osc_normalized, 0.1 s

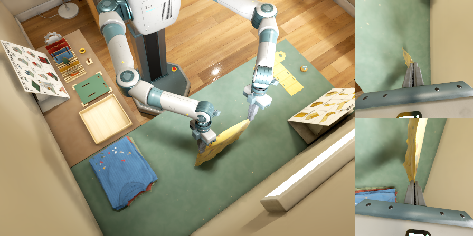R 860 -156 338, 35 -14 -93, 94 11 33, 2. L 836 145 342, 35 -15 -93, 94 10 34, 2. Base. Camera 1029 -388 1452, -31 18 -94, 48 88 1

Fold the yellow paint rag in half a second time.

[-0.069, -0.010, -0.029, -0.007, 0.008, -0.001, 0.93, -0.068, -0.007, -0.029, 0.000, 0.000, 0.000, 1.00, 0.000, 0.000, 0.000]
